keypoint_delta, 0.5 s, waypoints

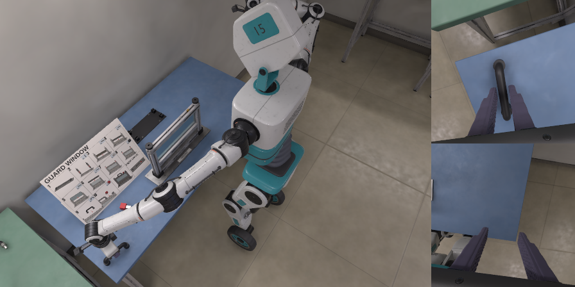R 157 1013 1314, 0 100 0, 58 0 82, 58. L -440 1312 359, -1 100 1, -71 -1 71, 23. Base. Camera 2116, -1 82 57, 100 1 0

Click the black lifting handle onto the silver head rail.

L508477507518500485484500516 B500500500
